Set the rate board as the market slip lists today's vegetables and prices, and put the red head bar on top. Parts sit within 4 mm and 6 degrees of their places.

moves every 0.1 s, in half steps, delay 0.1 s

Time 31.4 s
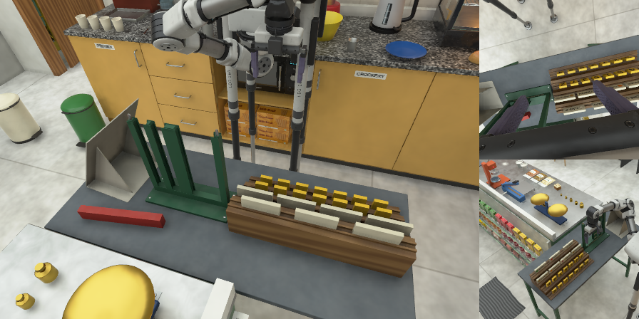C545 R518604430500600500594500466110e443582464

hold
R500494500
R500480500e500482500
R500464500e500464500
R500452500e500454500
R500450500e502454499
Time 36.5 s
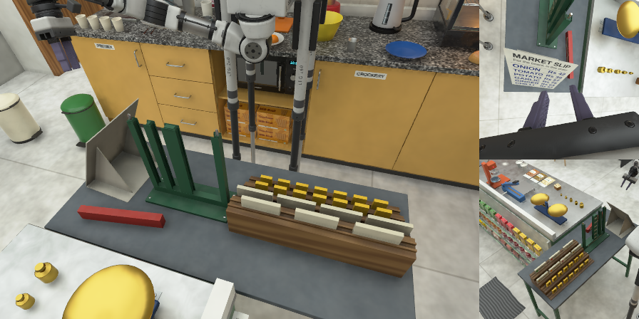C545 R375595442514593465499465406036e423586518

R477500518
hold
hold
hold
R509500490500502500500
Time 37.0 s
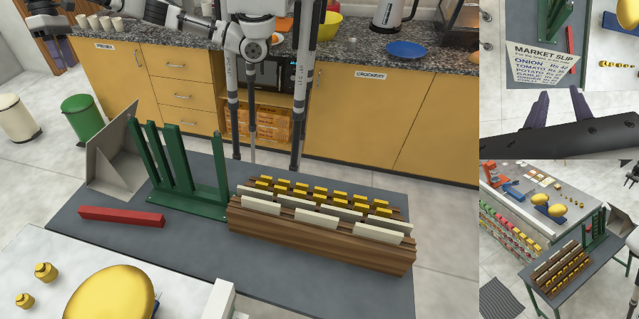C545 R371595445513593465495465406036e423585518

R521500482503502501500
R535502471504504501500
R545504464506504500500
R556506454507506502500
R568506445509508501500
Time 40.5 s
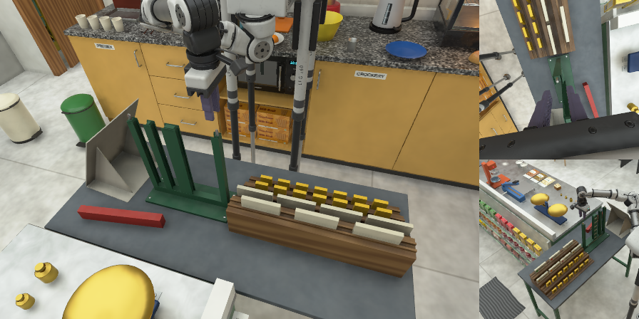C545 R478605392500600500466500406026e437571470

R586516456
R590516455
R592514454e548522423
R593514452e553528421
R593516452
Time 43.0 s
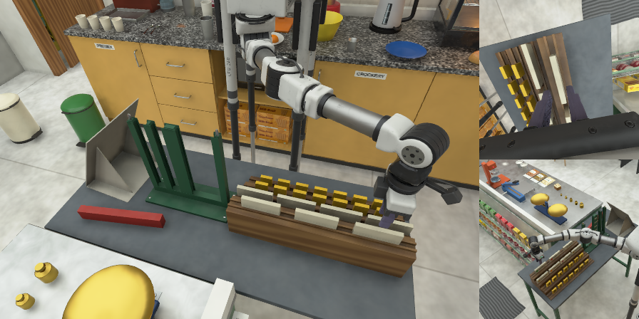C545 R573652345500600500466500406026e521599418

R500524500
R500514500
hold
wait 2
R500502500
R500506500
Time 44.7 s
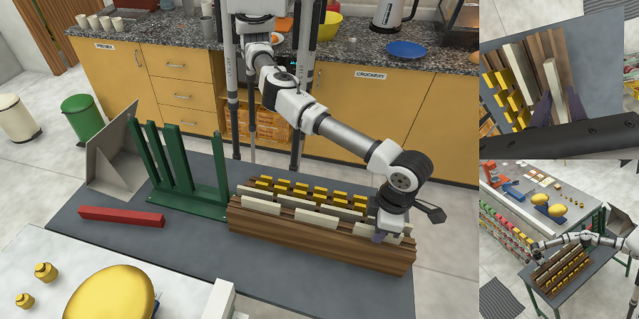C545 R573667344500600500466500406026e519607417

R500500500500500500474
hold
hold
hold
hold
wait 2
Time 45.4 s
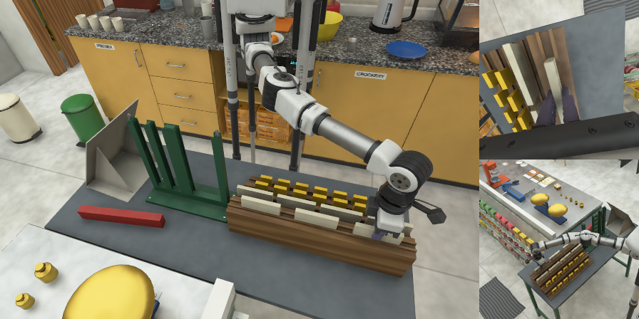C545 R573668344500600500466500406011e519608417

hold
R500494500
R500486500
R499476498
R499470498
R501460502
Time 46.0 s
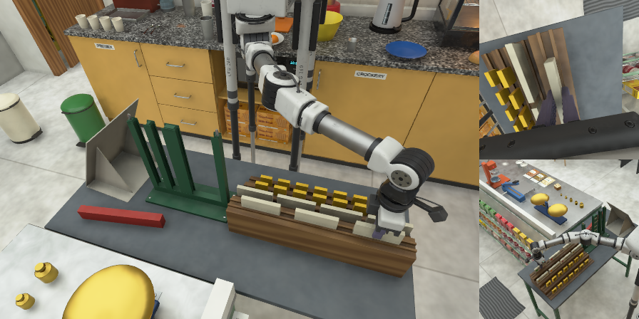C545 R573665344500600500466500406011e519606417

R501448502
R497436503
R493430504
R484428508
R474432511e476456504
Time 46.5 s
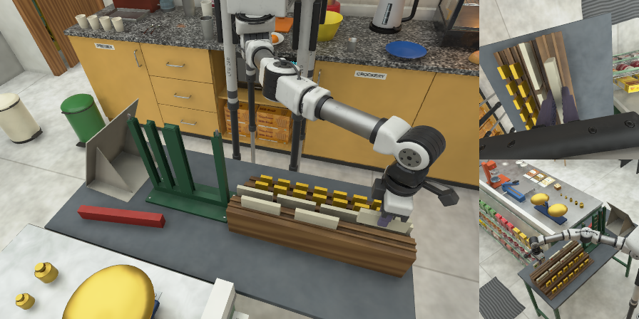C545 R572651345500600500466500406011e519599418

R463440515
R454446520
R446452527
R439454531
R428456537
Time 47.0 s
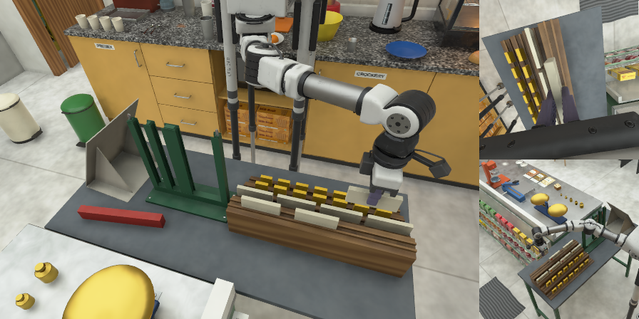C545 R562635349500600499466499406011e506589420

R421456541
R414454544
R412450545
R410448545
R408450546
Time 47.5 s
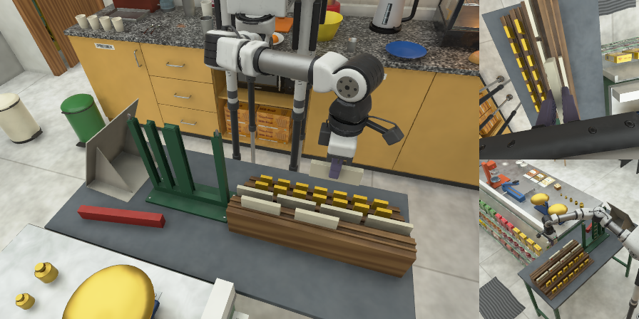C545 R541623360500600499466499406011e482580427

R408452546
R410452545
R410456547
R408458548
R408462546
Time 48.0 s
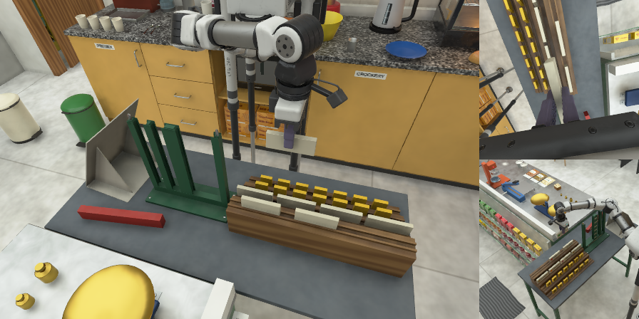C545 R517610372500600499466499406011e461572441

R407466542
R405472543
R401476544
R402484546
R404490547
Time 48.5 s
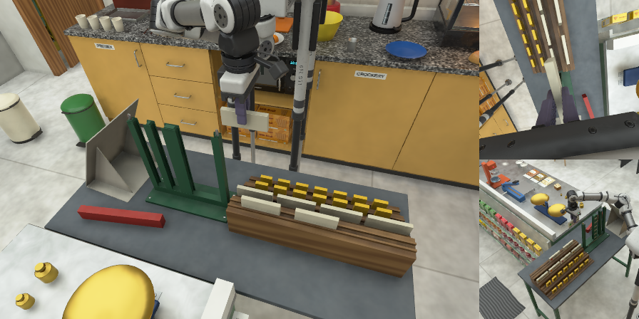C545 R492602384500600499466500406011e446570458

R414496544
R424500536
R436502530
R448506526
R458516520
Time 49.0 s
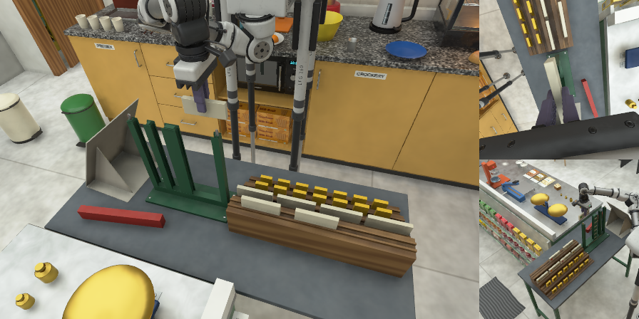C545 R470601395500600500466500406011e435573473

R467524515
R476534510e486512522
R484540508
R491542505
R496536501
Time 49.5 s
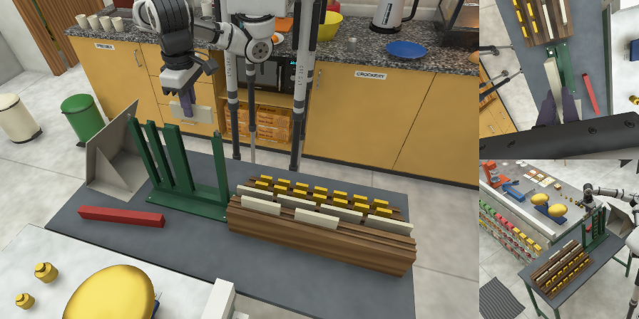C545 R462608399500600500466500406011e430576479

R500526500
R502516499
R502508499
hold
hold
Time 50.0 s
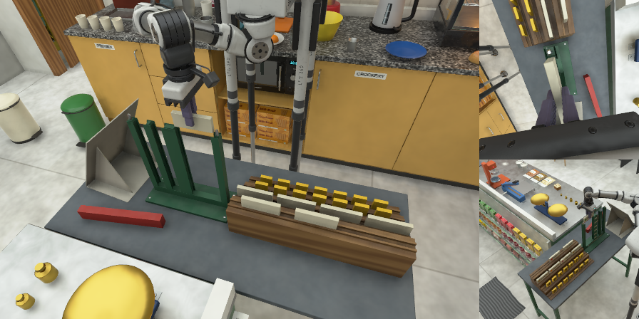C545 R461614399500600500466500406011e429579480

hold
R499502498
R499506498
R497510499
R498512501
R500512500
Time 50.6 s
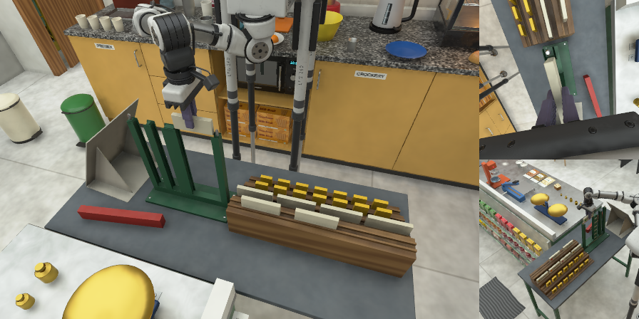C545 R461616399500600500466500406011e429580480

R502510499
R502510499
R501510502
R500512500
R502514499
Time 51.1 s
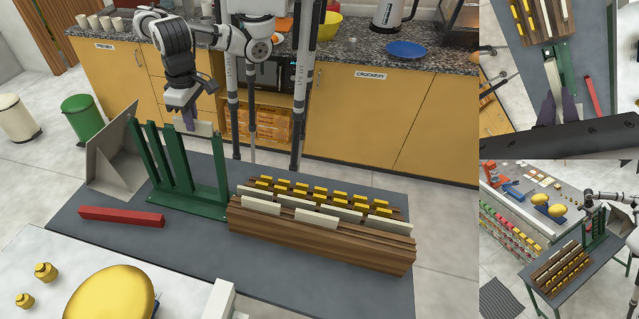C545 R461619399500600500466500406011e428581480

R502512499
R500512500
R500512500
R500512500
R502512499
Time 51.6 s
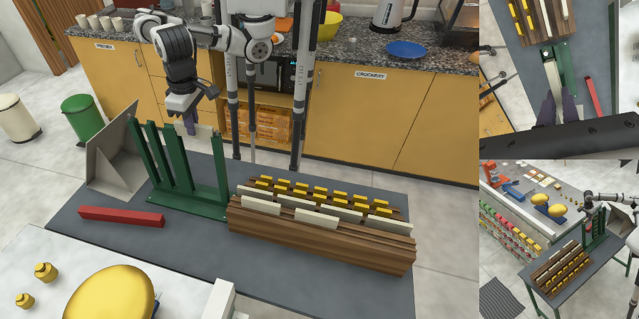C545 R461622399500600500466500406011e427583481

R502512499
R500512500
R500512500
R500512500
R500512500
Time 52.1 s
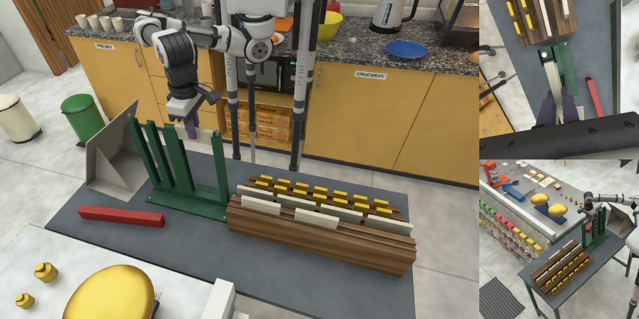C545 R461625399500600500466500406011e427584481

R500512500
R500512500
R500510500
R500510500
R500510500
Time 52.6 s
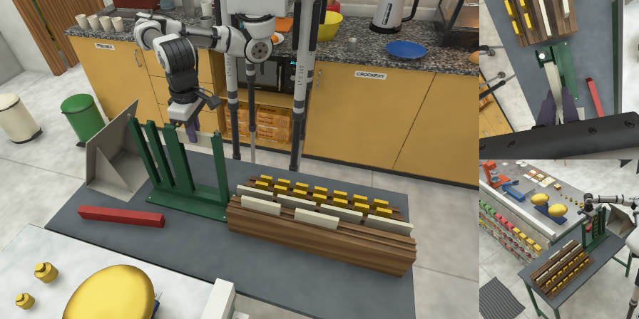C545 R461628399500600500466500406011e426586481

R500512500
R500512500
R500512500
R500512500
R500512500
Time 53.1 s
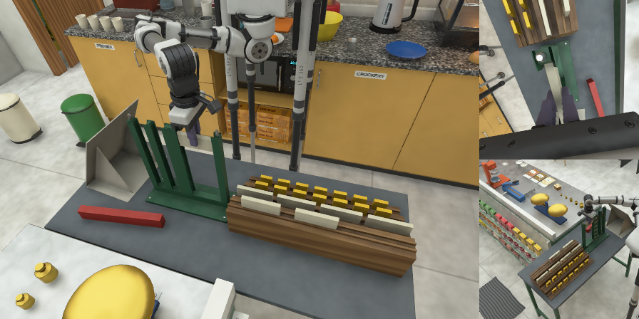C545 R461631399500600500466500406011e426587481

R502512499
R502512499
R502512499
hold
hold
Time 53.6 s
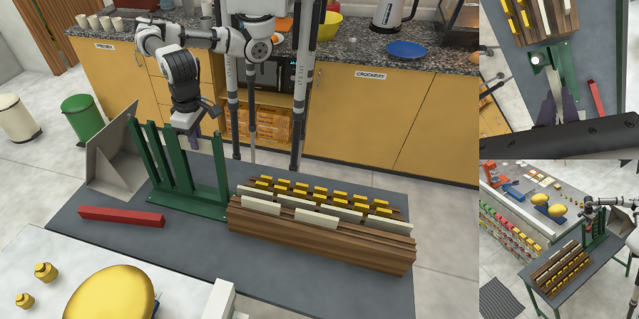C545 R461635399500600500466500406011e425589481

hold
R502500499500500500515
hold
hold
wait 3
R498496501
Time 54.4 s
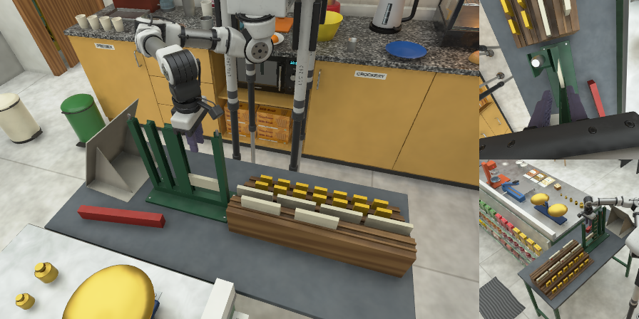C545 R462635399500600500466500406026e425589481

R498490501
R500480500
R500468500
R500456500
R502444499
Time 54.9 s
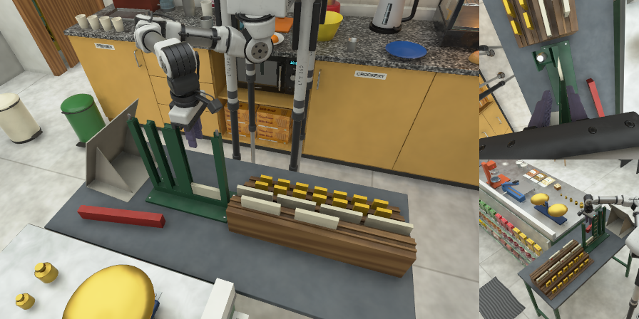C545 R461629399500600500466500406026e426587481

R501440497
R499446498
R499458498
R499474498
R500486500
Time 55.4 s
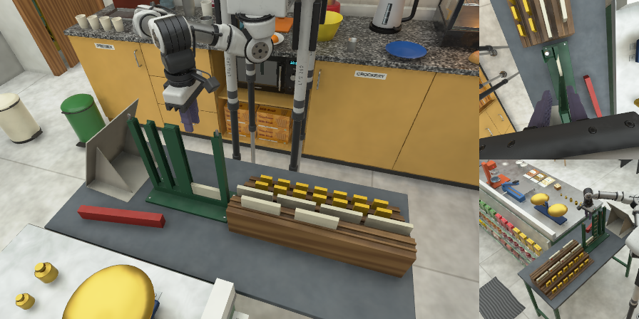C545 R461616398500600500466500406026e428580480

hold
hold
hold
R504498499
R509496497
R519490494
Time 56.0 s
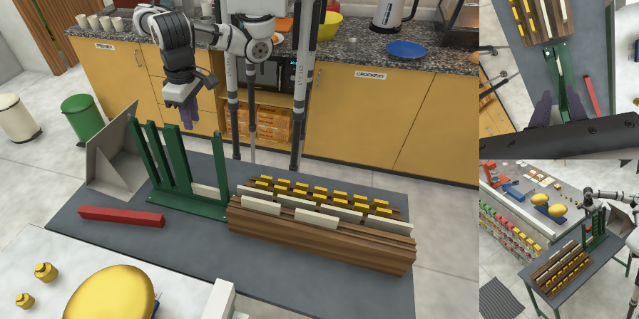C545 R462615398500600500466500406026e429580480

R529486492
R545484489
R558488489
R570492487
R578496486
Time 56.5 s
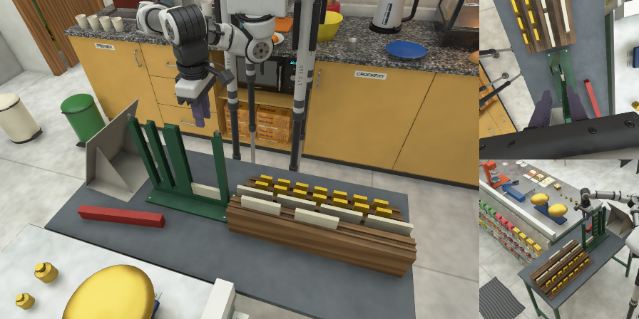C545 R471612396500600500466500406026e432577474

R592500486
R603502486
R607510487
R606522489e536508439
R602532491e536526431
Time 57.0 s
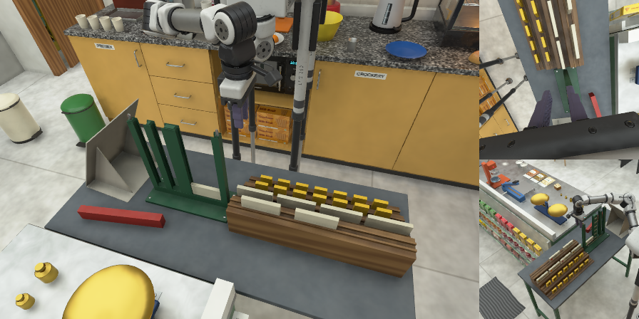C545 R496612393500600500466500406026e441573462

R599540488e539524434
R597546488
R596552491
R594556491
R594558489
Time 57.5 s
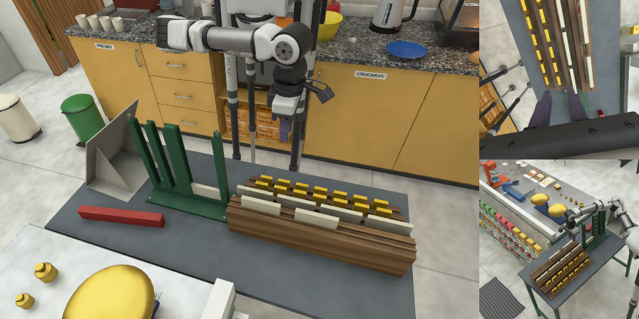C545 R522623390500600500466500406026e452578445

R594560489
R594560491
R592560492
R592560492
R594560491
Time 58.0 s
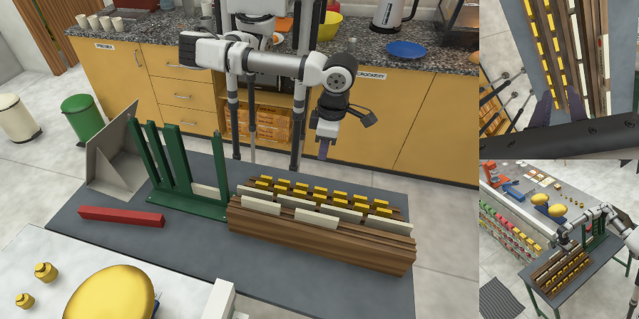C545 R547639387500600500466500406026e468583431

R594558489
R594556489
R594556489
R592556490
R585556490
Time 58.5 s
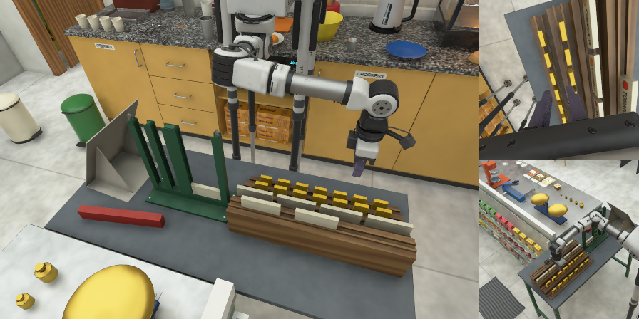C545 R572654385500600500466500406026e490591421

R573554492
R559552495
R545556495
R537560496
R527562497
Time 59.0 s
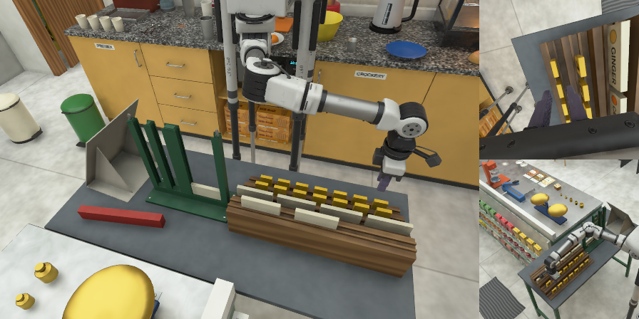C545 R590669383500600500466500406026e507600417

R518560498
R508552499
R503542501
R500536500
R500534500
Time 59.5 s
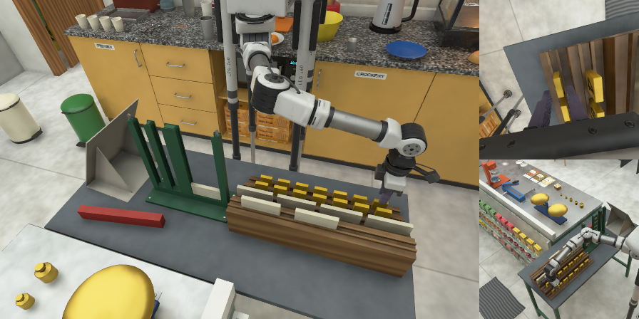C545 R595684383500600500466500406026e512608417

R500532500
R498530501
R498524501
R500514500
R500506500
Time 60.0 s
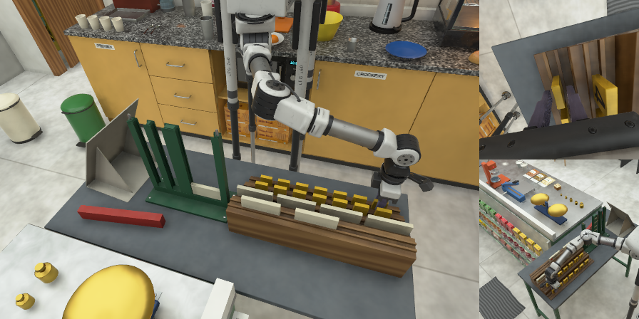C545 R594692383500600500466500406026e513612416

hold
R500500500500500500474
R500500500
hold
hold
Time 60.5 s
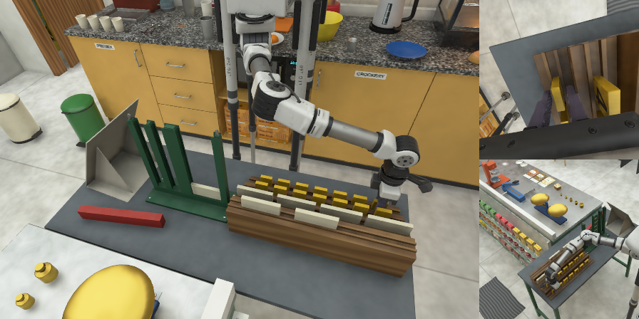C545 R594693383500600500466500406019e513613416

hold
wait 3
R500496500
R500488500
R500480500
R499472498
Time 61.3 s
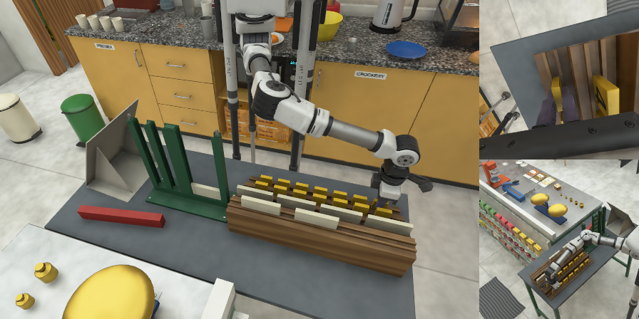C545 R594692383500600500466500406011e513612416

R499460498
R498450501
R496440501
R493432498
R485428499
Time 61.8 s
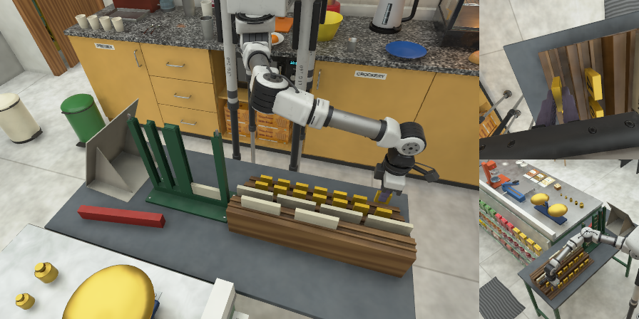C545 R594680383500600500466500406012e511606417

R478428499
R466430501
R459434503
R447436505
R437440508
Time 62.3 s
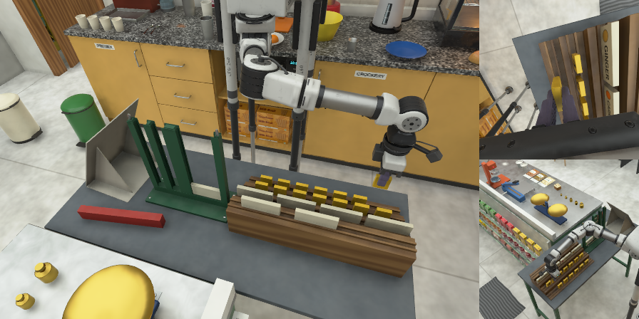C545 R587662383500600500466500406011e504596418

R425440510
R417440511
R414438508
R414438508
R413436506
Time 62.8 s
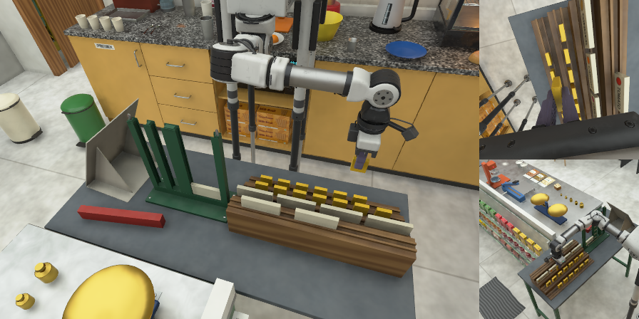C545 R567645385500600499466500406011e485586424

R411434507
R411434507
R412436509
R413436510
R415436510
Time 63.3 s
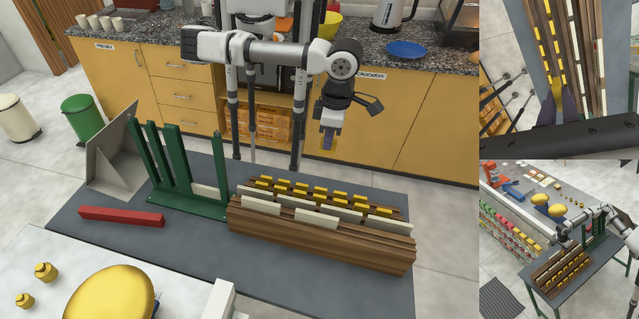C545 R544628387500600500466500406011e467578434

R416438507
R413440506
R408442510
R406446515
R402454516
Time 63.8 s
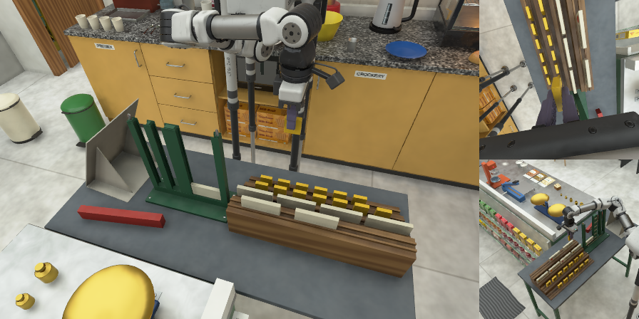C545 R521612390500600500466500406011e453573447

R400462517
R397476520
R396486523
R396494523
R394498525
